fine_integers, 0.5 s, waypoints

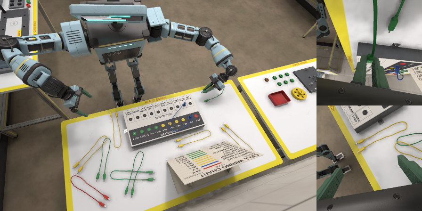R 473 -271 213, 15 45 -88, 95 -31 0, 110. L 509 491 91, 7 -71 -70, 99 -1 11, 12. Base. Camera 988 -89 1056, -42 20 -88, 32 95 7
47315,-27137,21347,-22686,-16406,-5645,11000,50950,49084,9054,17755,16757,-6280,1181,0,0,0

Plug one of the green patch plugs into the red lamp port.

47320,-27138,21349,-22689,-16407,-5645,11000,49412,43596,12354,23056,12314,-1864,0,-5,-6,1
